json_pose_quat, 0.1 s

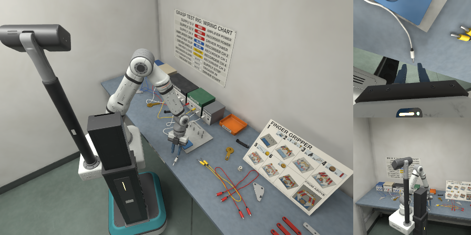R -98 -319 80, -27 21 -94, -61 -79 0, 28. Base. Camera -780 -143 1015, 71 -19 -68, -25 -97 1
{"arm": {"position": [-0.098, -0.319, 0.080], "rotation": [0.056, -0.932, 0.319, 0.163], "gripper": 0.028}, "base": [0.000, 0.000, 0.000]}

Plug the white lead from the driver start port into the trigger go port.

{"arm": {"position": [-0.098, -0.320, 0.067]}}
